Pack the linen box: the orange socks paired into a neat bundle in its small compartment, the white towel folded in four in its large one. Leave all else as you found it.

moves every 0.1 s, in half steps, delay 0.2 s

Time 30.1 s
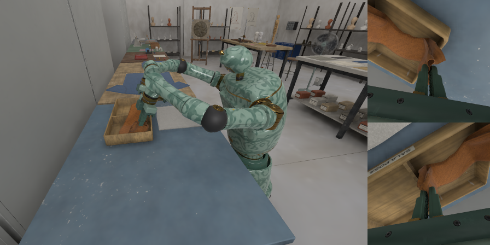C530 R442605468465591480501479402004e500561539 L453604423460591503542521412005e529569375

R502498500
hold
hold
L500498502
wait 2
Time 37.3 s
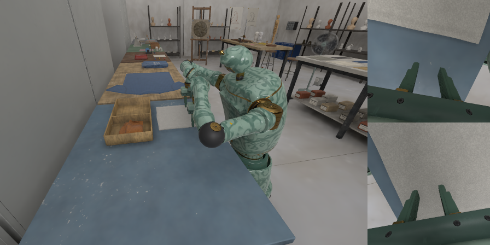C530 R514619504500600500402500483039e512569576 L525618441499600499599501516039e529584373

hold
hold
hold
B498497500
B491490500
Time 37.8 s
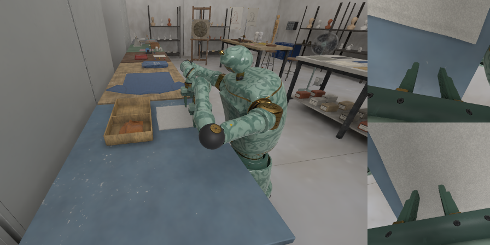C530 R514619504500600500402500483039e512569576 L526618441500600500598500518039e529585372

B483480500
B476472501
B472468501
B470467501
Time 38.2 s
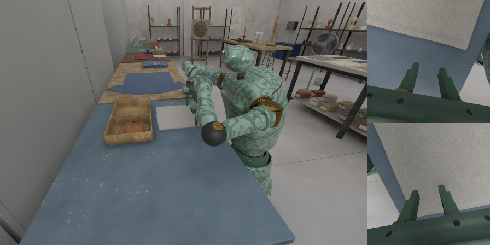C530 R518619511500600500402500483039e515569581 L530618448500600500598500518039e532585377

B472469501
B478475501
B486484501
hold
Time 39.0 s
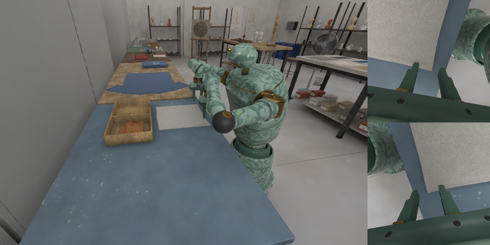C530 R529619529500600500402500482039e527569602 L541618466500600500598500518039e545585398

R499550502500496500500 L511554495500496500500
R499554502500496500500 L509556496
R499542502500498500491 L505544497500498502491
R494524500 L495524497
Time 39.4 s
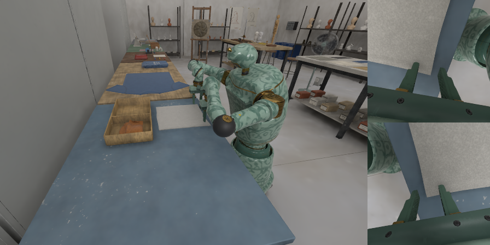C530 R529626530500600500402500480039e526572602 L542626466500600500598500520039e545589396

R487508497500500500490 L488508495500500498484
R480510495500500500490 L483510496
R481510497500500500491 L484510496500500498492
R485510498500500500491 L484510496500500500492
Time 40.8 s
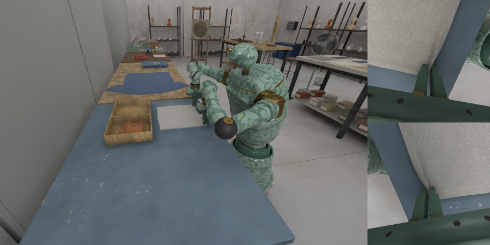C530 R523629529500600499402500479005e525574601 L537628464499600500598501520006e546591395

R441436488 L439434489e496452509
R437436487 L437438487
R435438488 L435442488
R433444486 L433446486
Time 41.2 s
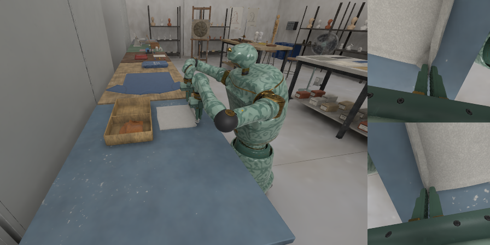C530 R512618527501600500402500480005e524568598 L525617462500600500598500520006e546582396

R426464486 L424464486
R419488483 L418486486
R417514484 L418514486
R422536485 L422536485
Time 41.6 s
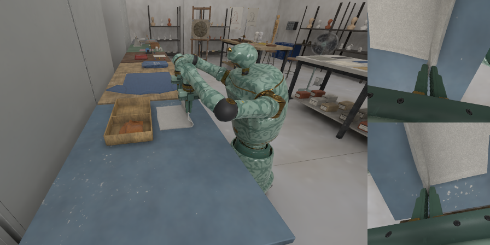C530 R496607524501600500402501480005e523561590 L510606460500600500598500521006e545572400

R426550486499500502500 L428552485
R431558487 L433558486e480536528
R434558486 L435558488e479538532
R439556487 L439556489
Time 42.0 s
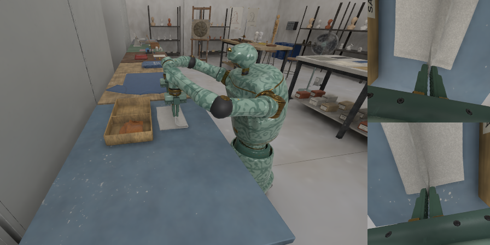C530 R479613521501600500402501480005e518564581 L492612456500600500598500521006e542573406

R452546490 L452546492
R465534492 L466534494
R479518497 L479518497
R489506499500500500510 L489506499500500500506
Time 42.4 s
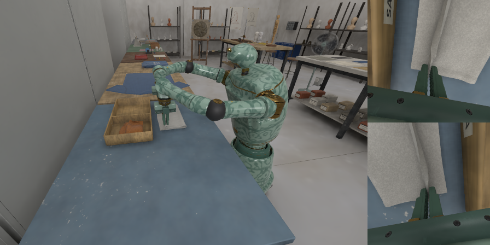C530 R466624518500600500402500480005e514570572 L479623454500600500598500521006e538579413

R491498498500500500507 L491498498
R491496496500500500519 L489496499500500500514
R489496497 L489496499
R489490497 L489492497
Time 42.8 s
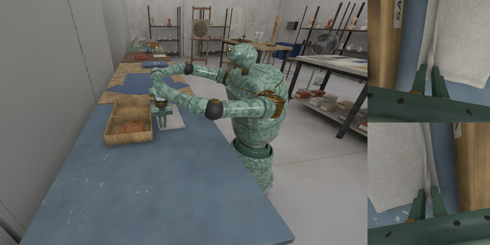C530 R462626518500600500402500480012e513572569 L475626453500600500598500521012e537580416

R493466498 L493466498
R504442499500496502503 L502442500499504502500
R523444494505476503500 L520442491494522501500
R540462488512454505503 L538460480492540500505
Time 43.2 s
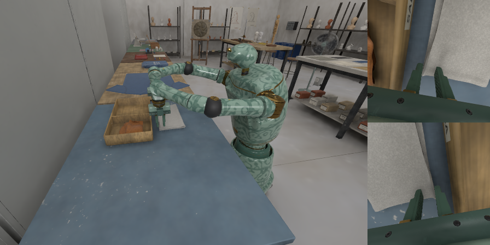C530 R459625517501600500402501480024e513570566 L473624453501600500598499521024e536578419

R549484481514444507500 L549482473488554501500
R551496483515442509504 L555496472486560502504
R551502483515440511500 L555502474486560502500
R551504483513440511503 L555504472486562503503e532496438
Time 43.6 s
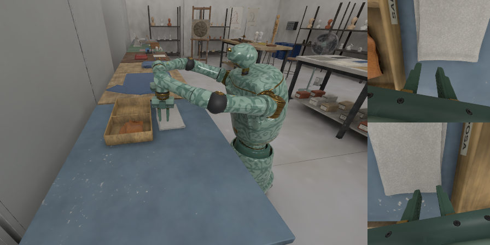C530 R466615514496600507412499453030e515563567 L480614449498600494600501494029e539570412

R553504482511440512500 L556504469489562505500e534500438
R551504483510440514503 L557504471489560505503
R551504483506440515500 L557504471487562507500
R549504483506442515503 L557504471490560509504
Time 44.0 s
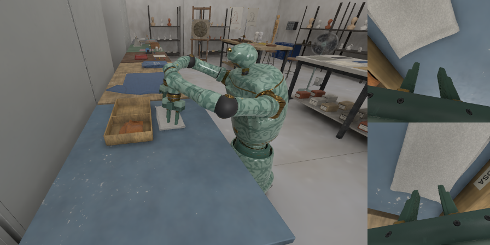C530 R477616510483598512442500419037e516559570 L491615443491599487587501450036e546569398

R551506483504442516500 L557504471490560511500
R551504481502442516503 L556506469492562510500
R549504483500442516500 L555506472494560510500
R546504484500448515500 L549504475494552510500
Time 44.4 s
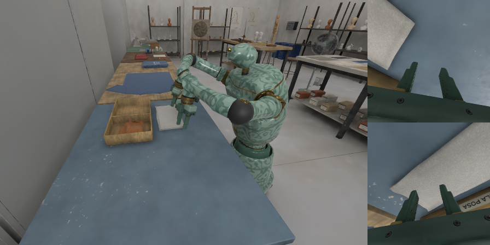C530 R488617506467594505484500401043e518557574 L503616436477596486555501417043e557568385

R529502491500468508500 L529500484498532507500
L509500496500512502503
hold
hold
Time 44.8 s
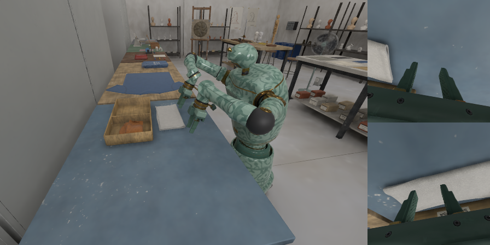C530 R497618503458590492520500402046e520557579 L513617431466594493521500402043e569571374

L502498500
hold
hold
hold
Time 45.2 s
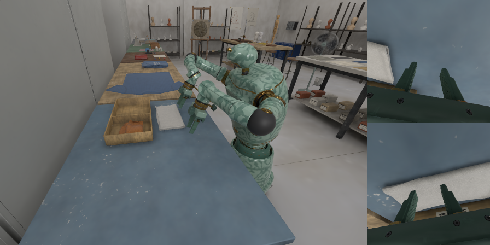C530 R497618503459591492520500402046e520557579 L513617431466594494520501402046e570571373

B501499500
B503496500
B506491500
B510487500
B513484500
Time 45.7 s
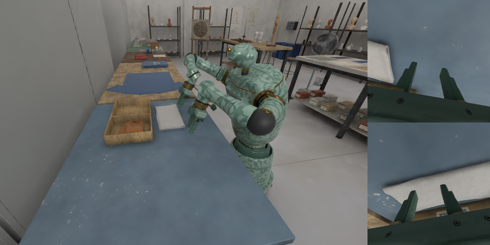C530 R497618503459591492520500402046e519557579 L512617432466594494520501402046e569571374

B515481501
B517479501
B518477500
B518477500
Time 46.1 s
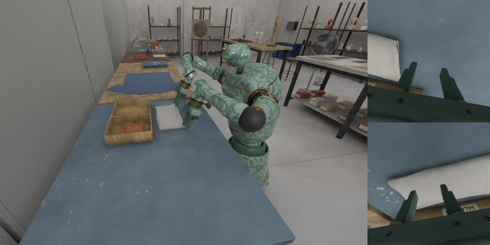C530 R490618509459591492520500402046e512557585 L506617437466594494520501402046e563571380

B517478500
B516479500
B515481500
B513484500
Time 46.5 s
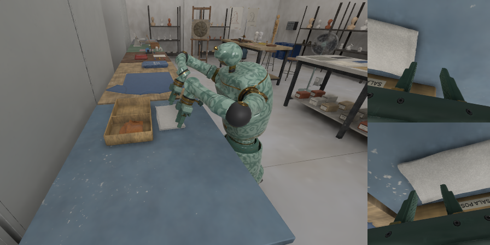C530 R480618517459591492520500402046e503557593 L496617445467594494520501402046e553571388

B509488500
B506493500
hold
hold
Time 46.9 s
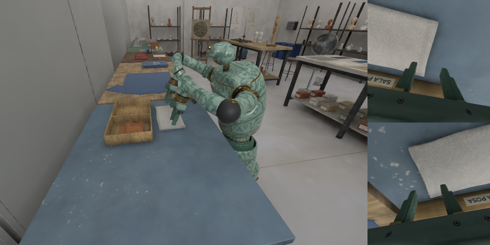C530 R473618523459591492520500402046e496557599 L489617451467594494520500402046e547571394

hold
hold
hold
hold
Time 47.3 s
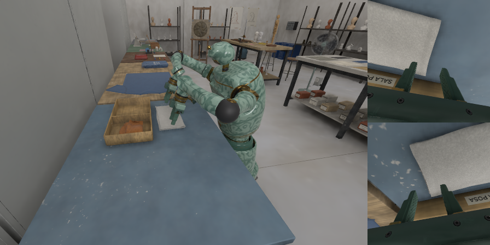C530 R473618524459591492520500402046e495557599 L489617452466594494520501402046e546571394

R498522499491494498500 L500524502509502502500
R494546500483490496500 L499548504516504504500
R494552500487492497500 L497552505511502503500
R498540499492496500490 L500540506507500502489
R501520489492496500500 L499522513509502502500
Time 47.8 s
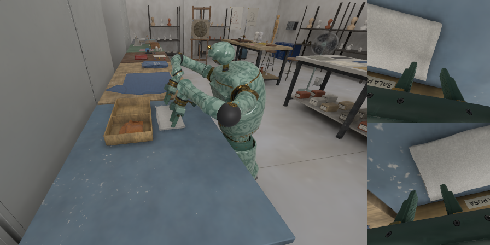C530 R472623523461591485524494403046e495562603 L489623452465594500519507402046e548576392

R505506480489494497484 L497506519511506503473
R505502480486494495500 L495502522516506504500
R502502483485494498490 L495504522517506504460
R503500487489494499490 L496502516511504501490
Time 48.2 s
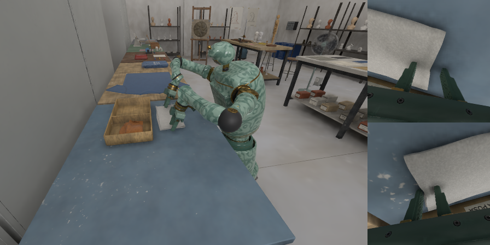C530 R473628521462590477528487405019e494568605 L488628454464593506517513402047e548580391

R503500489496498499495 L499502511504502501495
R502502493500500498495 L498502507500500500495
hold
hold
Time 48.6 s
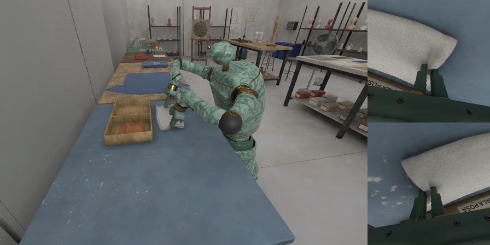C530 R473628518465588469531479407008e494570607 L487628458462591515514522403007e549582390

hold
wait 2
R498478500500500502500 L497480505
R494454500 L490456511499502502500
R491430498501500504500 L485432514499502504500
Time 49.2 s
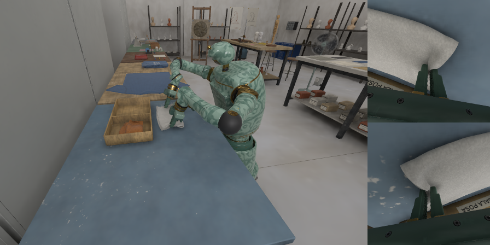C530 R473628518465588469531479407008e494571606 L487627458463592515514521403006e549582391

R491414496499500504500 L486416516499500504500
R491408496499502504500 L484408519499500504500
R487410497499502504500 L482408519499502504500
R479410499499500504500 L474412521499502504500
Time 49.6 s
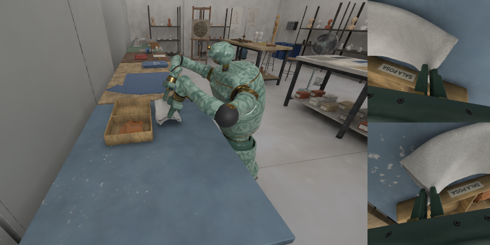C530 R471612517462587468531480407008e496563607 L484612461460591514513521403006e545576393

R470418505500500506500 L463420524499502504500
R451438517498502507500 L446438530500500506500
R432458524498502507500 L431460536500500506500
R423476528 L419480539500502506500
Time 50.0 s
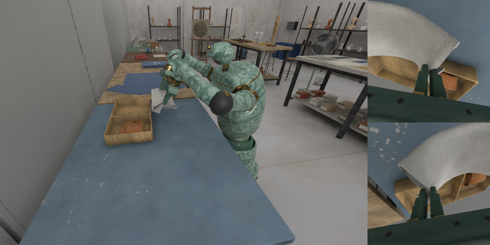C530 R465594518458585468531480407008e499555606 L477594466457589514511521403006e540566400

R423490528500500506500 L415492538500502506500
R425496529498502507500 L415498538500500506500
R425498531498502507500 L415498540498500507500
R425498529500502506500 L415500540
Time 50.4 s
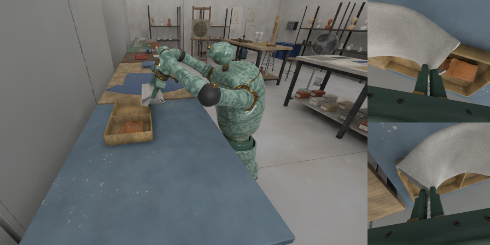C530 R448590524455583468531481407008e499556607 L459590475455588514510520403006e530562412

R427496529500502506500 L415502538500502506500
R425498529500500506500 L416510536
R423500530500500506500 L420522535499500504500
R436506525499502504500 L435546527500500502500
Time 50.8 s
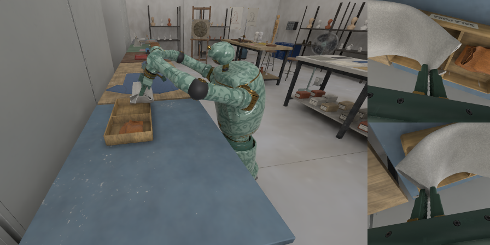C530 R431589530452581468531481407008e498559607 L440590483452587514508520402006e520561427

R454510516 L453570518500500500500
R472510505 L469586510501500498500
R487512497 L482592503501500496500
R492516485500500498500 L491592496501500496500
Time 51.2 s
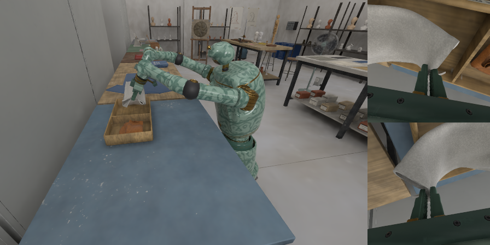C530 R419591535450580468531481407008e495561604 L427601489453587514508520402006e514567442

R496518478501500496500 L497584495
R498514478501500496500 L500568492
R501510481501500496500 L504548493
R501504489 L505524495
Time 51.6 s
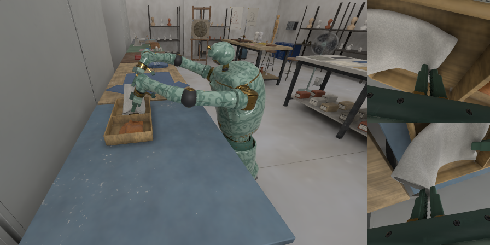C530 R417595532452582468531481407008e493563601 L425620488455588515509521403006e511578443

L502508500
hold
hold
hold
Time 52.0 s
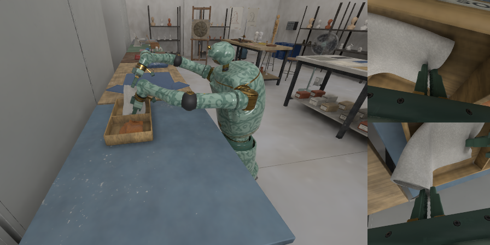C530 R417596530453582468530481407008e493563598 L426625488455588515509521403006e512581441

hold
hold
hold
hold
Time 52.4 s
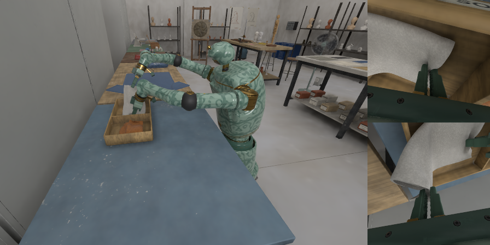C530 R417596530453582468530481407008e492563598 L426625488455588515509521403006e512581441

hold
R500500500
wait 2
R503502489501500498500 L504500491500500498509e500508494
R505506478501500496500 L505498480500500498524
R507508471501500496500 L505498478
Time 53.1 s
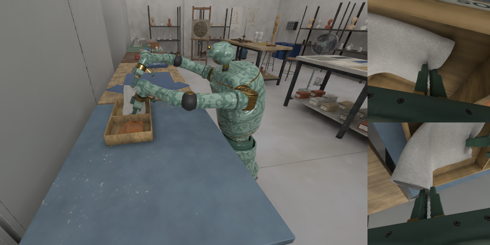C530 R417596530454583468530481407008e492564598 L426625488455588515509521403006e512581441

R508506473501500496500 L505492480
R504502484 L511472487
R503500495 L518448491500500500503
L532428490
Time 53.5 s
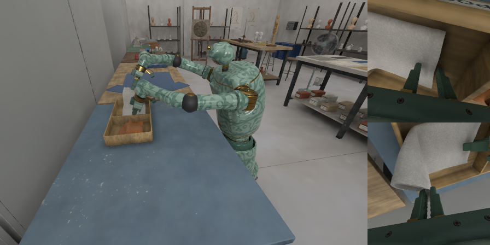C530 R418598524457584469530481407008e491563593 L427624483456588515509521403030e512582438

R503498497 L549422481500500498513
R505502480 L568442468499498494500
R510508458 L584466458498498490514
R513516439 L593480452497498488500
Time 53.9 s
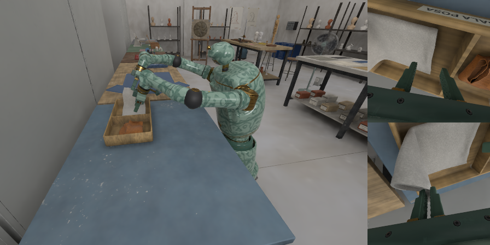C530 R418598523456584469530481406008e491563592 L435609480456589514509520403046e516574431

R517524428 L595482451497500488513
R516534426 L597484452497500488500
R515544428 L597486452497498488514
R516550432 L597486451497498486500
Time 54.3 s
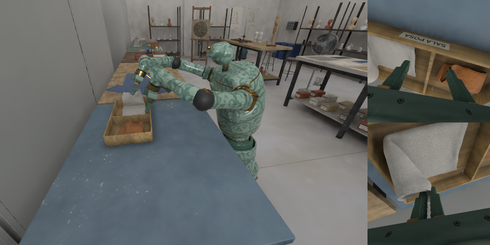C530 R420603509457584469530481407008e490565584 L455605469462592512512517402073e525568415

R515552436 L597484451497498486513
R515554438 L597484452497500488500
R514552441 L593486453497500488510
R512542449500502500500 L584488458497498488500
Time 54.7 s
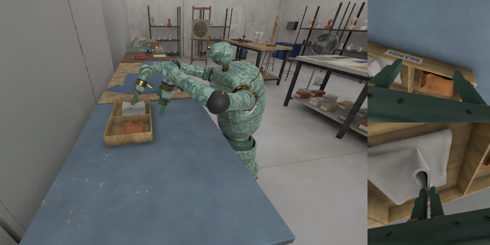C530 R423614495456584469530481407008e488569573 L476602459469595509515514402100e538565402

R509530463 L570490466498498490500
R505516478 L543494481
R503504489498498500507 L515496492499500496500
R503498489 L502498500
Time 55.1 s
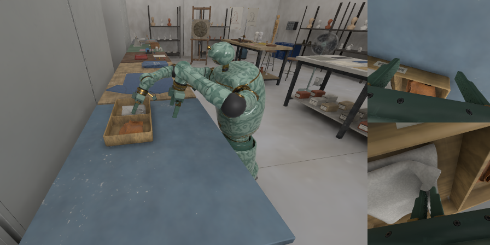C530 R425623485456585469529481406008e488575563 L492600450475597507516512402110e550564393

R503498487500500500515
R506496482
R505492486
R512472497
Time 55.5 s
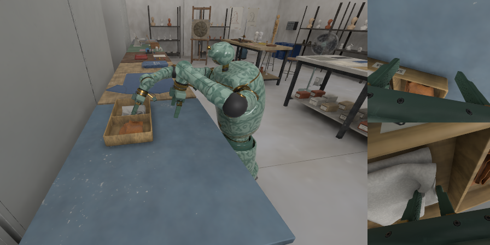C530 R426623482456584469529481406030e489575560 L492600450476597507516511402110e551564393

R517450510500500500506
R529436526501500498500
R543432539503500495515
R554448558504502493500
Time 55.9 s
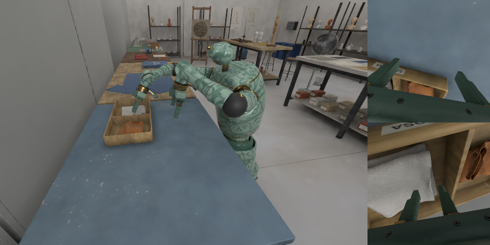C530 R428617482456584469529481406036e489572561 L492600450477597507516511402110e551564393

R562468573508502490516
R563480577509502487500
R565482578509502485516
R568484580509502485500
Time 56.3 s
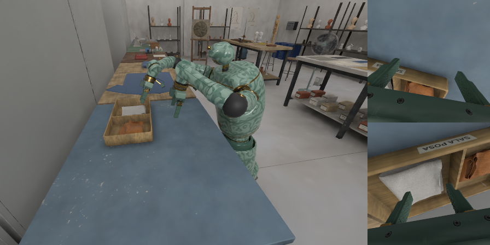C530 R440606495461588473527483405067e490562574 L492600450477597507516511402110e551564393

R568484580509502487516
R565484578509502487500
R565484576509502485511
R561486571509502485500
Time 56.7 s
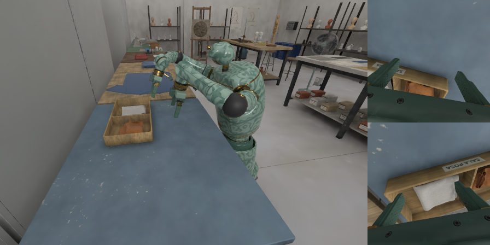C530 R455602512469592478524486404099e493556591 L492600450477597507516511402110e551564393

R551488561508502490500
R530494536504500493500
R511498512503500495500
L502500500
